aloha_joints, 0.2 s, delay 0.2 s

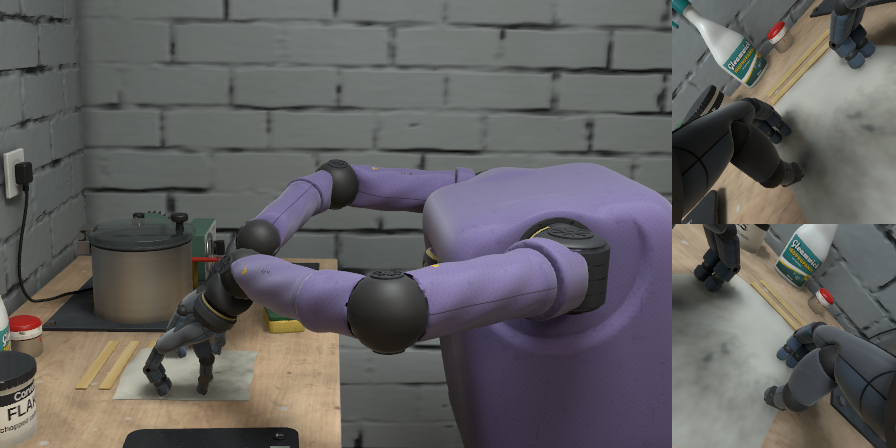R joints 107 3 -104 74 63 -65 76, 631 37 15, 1 0 -100, 100 10 1, 40, tips 17 13 105, 26 68 106, 7 68 106. L joints 101 41 -94 97 59 -65 59, 630 194 16, -1 1 -100, -100 8 1, 40, tips 16 -12 105, 26 -68 106, 7 -68 106. Torso joints 245. Camera 416 1348 517, -1 -98 -22, -100 0 1
[1.765, 0.715, -1.645, 1.686, 1.026, -1.133, 1.028, 0.48, 0.016, -0.012, 0.105, 0.026, -0.068, 0.106, 0.007, -0.068, 0.106, 1.868, 0.059, -1.812, 1.300, 1.099, -1.141, 1.319, 0.48, 0.017, 0.013, 0.105, 0.026, 0.068, 0.106, 0.007, 0.068, 0.106, 0.245]

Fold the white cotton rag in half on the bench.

[1.759, 0.713, -1.646, 1.683, 1.021, -1.129, 1.029, 0.49, 0.016, -0.012, 0.105, 0.026, -0.068, 0.107, 0.007, -0.068, 0.107, 1.864, 0.057, -1.814, 1.299, 1.096, -1.140, 1.321, 0.50, 0.017, 0.012, 0.106, 0.026, 0.069, 0.106, 0.007, 0.069, 0.106, 0.245]
